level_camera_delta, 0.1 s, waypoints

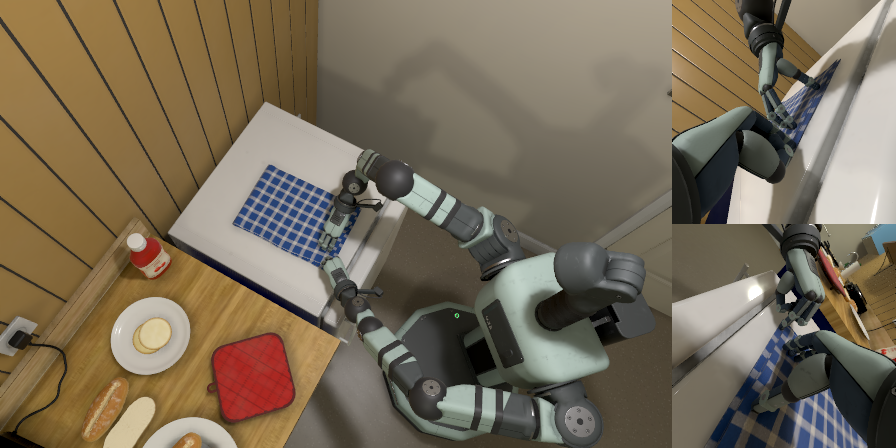R 65 1402 550, -1 100 -1, -53 -1 -85, 79, tips 12 -6 105, 18 85 105, 3 86 105, -10 84 102. L 52 1407 464, -21 88 43, 39 48 -79, 0, tips 18 -37 68, 14 -42 105, 5 -37 62, -8 -34 56. Camera 1417, 4 92 39, 100 -5 0

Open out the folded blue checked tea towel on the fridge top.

R503503506500500500454t501534500i499482503m500491501r500497500 L500504500500499500501t500500500i501504499m500501501r500500501
